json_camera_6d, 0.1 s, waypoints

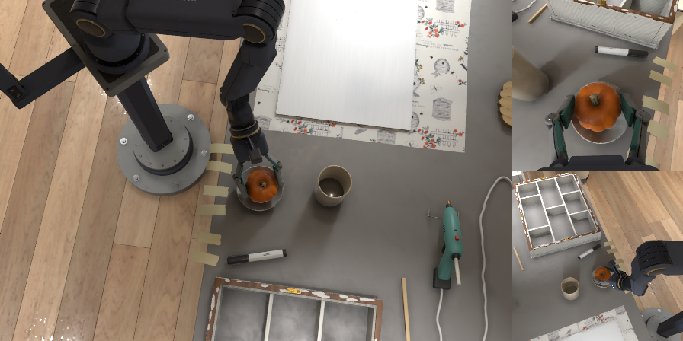R 13 37 1242, 26 86 45, -94 33 -9, 73. Camera 1255, 0 -27 -96
{"arm": {"position": [0.013, 0.037, 1.242], "rotation": [0.219, 0.397, -0.891, -0.942, 0.326, -0.086], "gripper": 0.073}}

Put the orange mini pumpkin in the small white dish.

{"arm": {"position": [0.012, 0.038, 1.248], "rotation": [0.219, 0.398, -0.891, -0.942, 0.326, -0.086], "gripper": 0.063}}
